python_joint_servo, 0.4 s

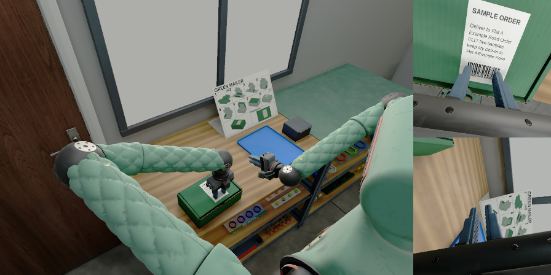R joints 80 63 -121 137 -22 -72 18, 630 -250 145, 95 8 -31, 31 2 95, 12. L joints 98 21 -121 117 83 -62 100, 590 -36 90, 1 0 -100, 8 -100 0, 36. Torso joints 759. Base. Camera 51 389 1022, 62 -42 -66, -56 -83 0
right.servo_j([1.398, 1.100, -2.116, 2.396, -0.387, -1.262, 0.320])
right.gripper.move(0.012)
left.servo_j([1.710, 0.369, -2.106, 2.039, 1.451, -1.080, 1.750])
left.gripper.move(0.036)
torso.move(0.759)
base.move(0.000, 0.000, 0.000)

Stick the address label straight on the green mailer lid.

right.servo_j([1.397, 1.099, -2.116, 2.398, -0.389, -1.266, 0.319])
left.servo_j([1.743, 0.379, -2.091, 2.057, 1.488, -1.093, 1.741])
